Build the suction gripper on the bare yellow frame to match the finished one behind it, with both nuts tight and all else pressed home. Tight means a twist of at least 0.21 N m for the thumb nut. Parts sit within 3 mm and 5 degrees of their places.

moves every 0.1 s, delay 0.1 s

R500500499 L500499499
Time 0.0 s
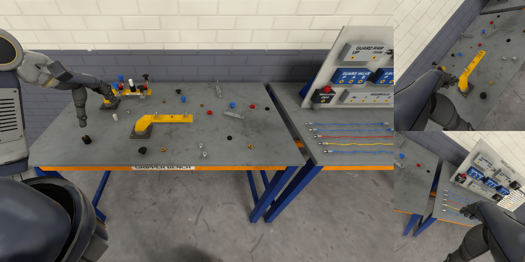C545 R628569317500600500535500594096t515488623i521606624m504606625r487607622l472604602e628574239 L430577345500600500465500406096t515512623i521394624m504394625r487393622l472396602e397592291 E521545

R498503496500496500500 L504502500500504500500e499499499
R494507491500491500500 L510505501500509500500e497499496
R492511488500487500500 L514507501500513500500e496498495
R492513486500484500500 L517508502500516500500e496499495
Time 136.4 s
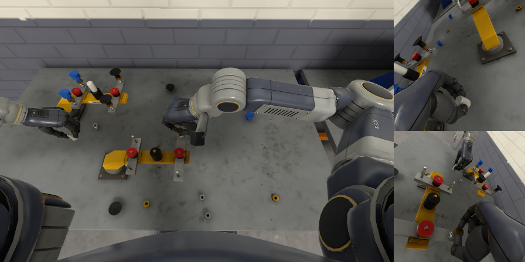C560 R488615313499600501406499533007t517531607i518559609m506545562r490543556l478542551e591576308 L387634320500600500407500464012t515467624i524439625m506440626r490460563l479460557e376566241 E500560

L501491499l500500498e500497500
L501495499r500500497l500500498e500498500
hold
Lr500499497l500499498
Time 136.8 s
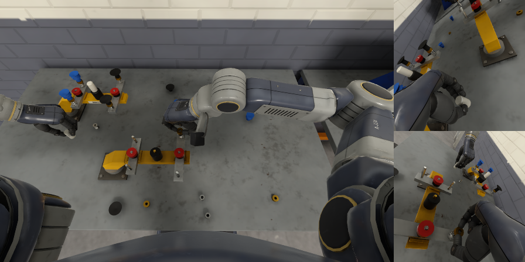C560 R488615313499600501406499533007t517531607i518559609m506545562r490543556l478542551e591576308 L387631320500600500407500464012t515467624i524439625m506440626r490460560l479460554e376565241 E500560

hold
R501500498 L502498499r500499498l500499498
R501504498 L510492496
R501508499t500504498i502491495 L520484493
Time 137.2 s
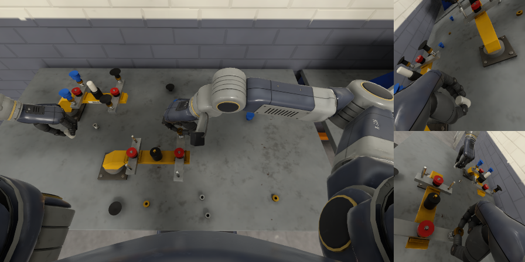C561 R488616313499600501406499533007t517531607i518559609m506545562r490543556l478542551e591576308 L389630320500600500407500464012t515467624i524439625m506440626r490459557l478459552e376564240 E500560

R502506499t500501499i500497498 L532480489r500499499l500499499e500490485
R501503499t500499500i500501500 L542480487e500486486
Rt500497500i500502500 L546480486501500499500e500485486
R501497499t500496501i500503500 L547481486r500498499
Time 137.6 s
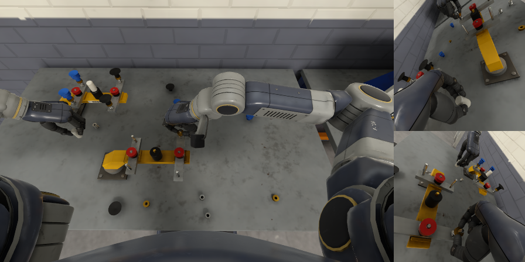C560 R488617313499600501406499533008t517530608i518561609m506545562r490543556l478542551e592577308 L402622316500600500407500464012t515467624i524439625m506440626r490458556l478458551e376559235 E500560

R503488498t500495501i500504500e502490501 L547480486t500489497i499506499m500507497
R507480495501499500500t500494500i499509499m500499505r500498504l500499504 L547480485t500490497i499505499m500506497
R517483485500495500500t500498499i499507499m500498507l500499503 L547480485
R526491473500491500500t500500498i499504499m500499508r500498507l501498506 L548481484t500489496i499505498e501485501
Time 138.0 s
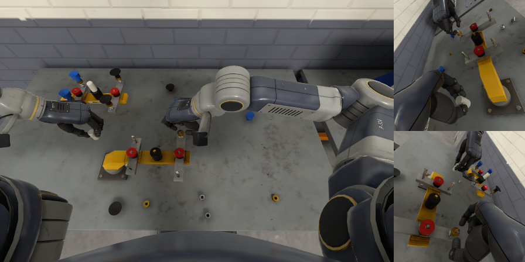C560 R490612312499600502405498531017t517524608i517567609m506544565r490542558l478541553e593575308 L423615310500600501407500464012t515467624i524439625m506440625r490457556l478458551e376554231 E500560

R526496460500488500500m500500506r500500504l500499503 L548480484t500490497e501481504
R520498449499486500500m500500505r500500504l500500503 L548480485501500499500e501482507
R515500445499486499500l500500502 L546480486t501489497e501482511
R512504446500487499500r500500502 L545481486t501487496i499505498m500507497e502479517
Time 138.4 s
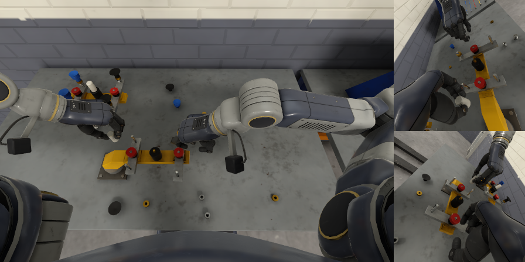C560 R500610294498600501401498513017t517524606i517569608m506543573r490541563l478540557e602575301 L443606305500600501407501464012t515467624i524440625m506440625r490457556l478458551e376546232 E500560

R510517451500487499500r500500502 L545482486t501486496i499506498e501485522
R509530458499487499500l501500501 L545484486500501499500e499498528
R507540469499487500500r500499501 L541492487e499503532
R504544480500487500500r500499501 L535503488e501504534
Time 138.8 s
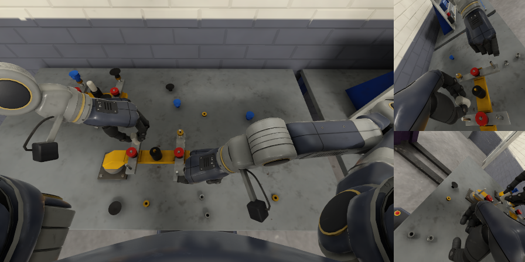C560 R505622273500600500400500491017t517524606i517569608m506543574r490541565l479539559e606581295 L464599299501600502406501465012t515467624i524440625m507440625r490457556l478458551e377540246 E500560

R503538490500490500500 L523512492e499509526
R502528496500494500500 L510516496e499511515
R501514499 L503511498
R500504499
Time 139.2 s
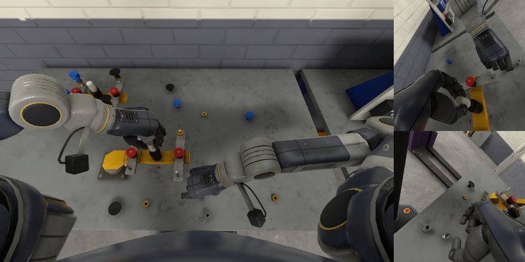C560 R506635271500600501402500481017t517524606i517569608m506543574r490540566l479539559e607585292 L471604297501600501406502465012t515467624i524440625m507440625r490457556l478458551e377543253 E500560

hold
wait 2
L500500499
Rt500500501i500501501m500500501
Rt501494509i500508510m499501512
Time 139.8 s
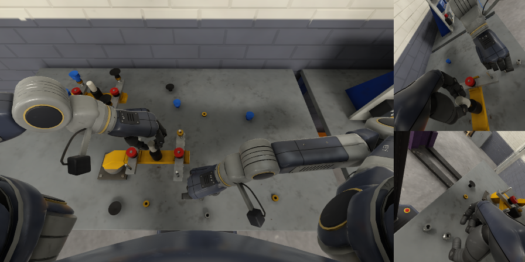C560 R506635271500600501402500481017t517524606i517569608m506543574r490540566l479539559e607585292 L471604297501600501406502465012t515467624i524440625m507440625r490457556l478458551e377543253 E500560

Rt502482517i502522517m499510532 L500499499501500500500
Rt499470516i506531514m499538547
Rt498471508i506523506m501559538
Ri503511500m501552518 L501500499
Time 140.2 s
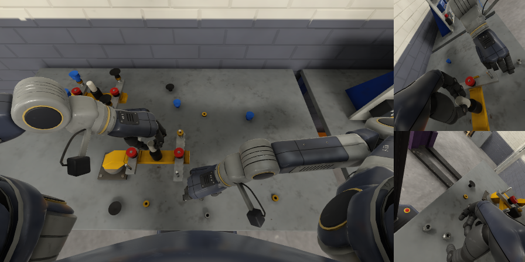C560 R506635271500600501402500481051t519507623i519593625m505553607r490540566l479539559e607585292 L471604297501600502406502465012t515467624i524440625m507440625r490457556l478458551e377543253 E500560

Rt498492498i502505499m501527502
Rm500510499
hold
hold
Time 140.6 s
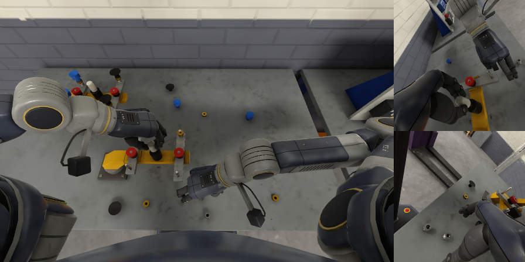C560 R506635271500600501402500481096t516489623i523605624m506604625r490540566l479539559e607585292 L471604297501600502406502465012t515467624i524440625m507440625r490457556l478458551e377543253 E500560

hold
R500501499t500504501i500491501m500495500 L500501499
R500502499t500511501i500484501m500488500 L500503499
R500503498t500515501i500485501m500488500 L500504499t502488496
R501504498t500513500i500488500m500488500 Li499505499
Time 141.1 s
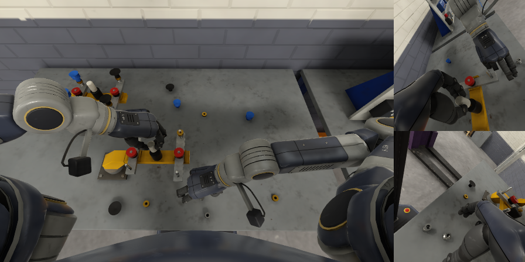C560 R506635271500600501402500481085t515496624i523594625m506598625r490540566l479539559e607585292 L471605297501600502406502465012t515467624i524440625m507440625r490457556l478458551e377544253 E500560

R501504499t500511500i500488500m500488500 L500501498
R501504499t499513500i500488500m500488500 L500501498t500490497i499504499m499505498
R501505499t500513500i500488500m500488500 L501502499t500492498
R501506499t500511500i500488500m501488500 L501502499
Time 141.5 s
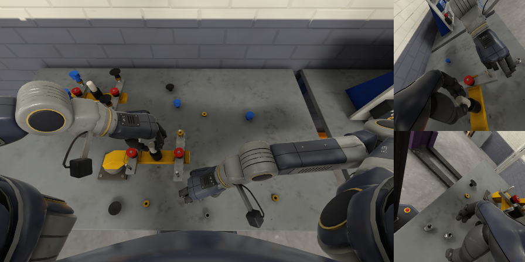C560 R506637271500600501402500481055t515511625i523579625m506583625r490540566l479539559e607586291 L471606297501600502406502465012t516467624i524439625m506440625r490457556l478458551e377544253 E500560

R500506499t500509500i500495500m501488500 L500502499m500504499
R500506499t500508500i500495500m500495500 L500502499t500492498
R501507498t500503500m500495500 L500502499
R501507498t500503500 L501502499
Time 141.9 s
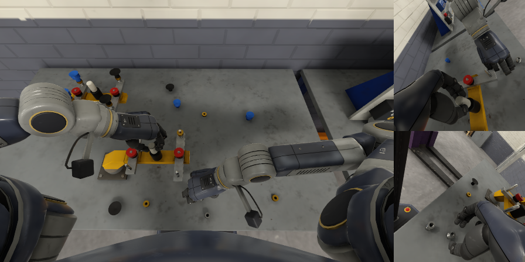C560 R506640271500600501402500481033t515523625i523570626m506572625r490540566l479539559e608587290 L471607297501600502406502465013t516468624i524439625m506440626r490457556l478458551e377545254 E500560

R500507499t500503499i500498499m500496499r500500499 L501502499
R500508499t500502500i501500500m500499500r501500500
R501508499r501500500
R501508499t500502500i500497500m500496500r500500501
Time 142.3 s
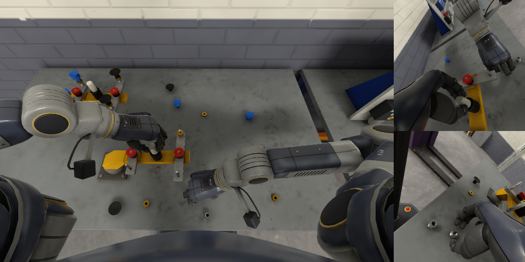C560 R506644270500600500402500481028t515525624i524568625m506568625r490540566l479539559e608588289 L471608297501600502406502465013t516468624i524439625m506440626r490457556l478458551e377545254 E500560

R500506499t500505500i500495500m500495500r499500500
R500503499i500495500m500495500
Rt500504500i500496500m500495500
Rt500504500i500495500m500495500
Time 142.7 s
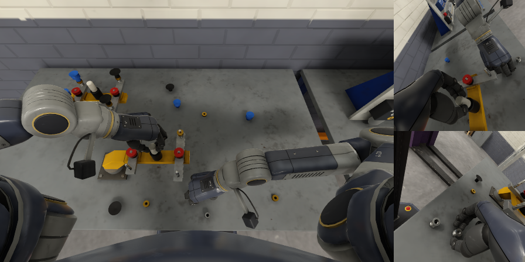C560 R506646270500600501402500481019t515530624i524564625m506563625r490540566l479539559e608589289 L471608297501600502406502465013t516468624i524439625m506440626r490457556l478458551e377545254 E500560

R500500499t500504500i500495500m500495500
Rt500504500i500495500m500495500
Rt500504500i500495500m500495500 Lt499492498r500500501
Rt500499500i500495500m500499500
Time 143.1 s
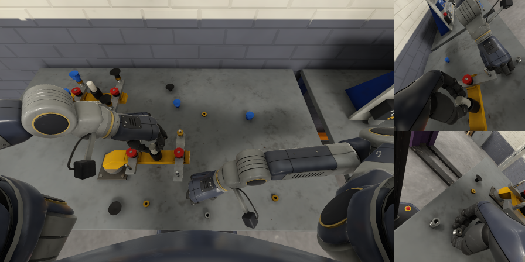C560 R506646270500600501402500481010t515533625i524558626m507558626r490540566l479539559e608589289 L471608297501600502406502465013t516468624i524439625m506440626r490457556l478458551e377545254 E500560

R501497499t500502499i499499499m500498499
R501493499t500507498i499498499m500497498r500500499
R500487499t501513496i499498498m499495497r500500497l500500497
R500483499t501510497m499496498
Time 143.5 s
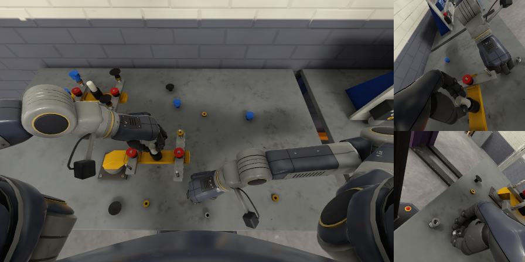C560 R506644270500600500402500481008t515533624i524557625m507557625r490540566l479539559e608588289 L471608297501600502406502465013t515468624i524440625m506440626r490457556l478458551e377545254 E500560

R501482499t500508498i499496499r500500497
R501483499r500500497l501501498
R500486499l501501498
R500491499r500500497l501501498
